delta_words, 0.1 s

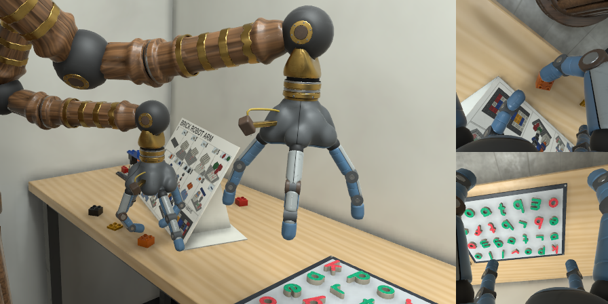R 124 272 726, 0 100 0, 17 0 98, 195, tips 0 -110 179, 109 0 179, 0 109 179, -109 0 179. L -167 477 1042, 0 100 1, -82 0 -57, 39, tips 0 29 163, 146 0 157, 0 -29 163, -146 0 157. Base. Camera 540, 1 25 97, 100 -5 0

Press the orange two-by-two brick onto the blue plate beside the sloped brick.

R left 1 away 1t500500500m500500500 L left 12 down 1 away 24 cw 14i500500500m500500500r500500500 B500500500
